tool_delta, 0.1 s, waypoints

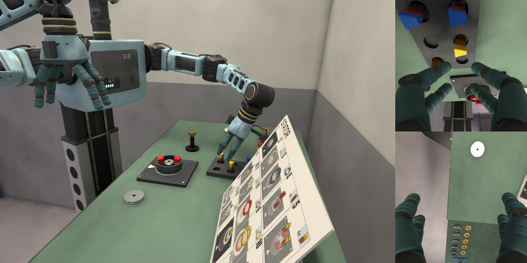R -269 131 537, 0 100 0, 99 0 -11, 112, tips 19 -66 131, 19 66 131, -19 66 131, -19 -66 131. L 100 362 779, -38 91 16, -39 0 -92, 27, tips 18 22 131, 19 -22 131, -19 -22 131, -19 22 131. Base. Camera 451, 0 35 94, 100 0 0

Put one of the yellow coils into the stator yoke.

R499500500500500499500t500500500i500500500m500500500r500500500 L504500503497500494499i500500500m500501500r500500500 B500501500
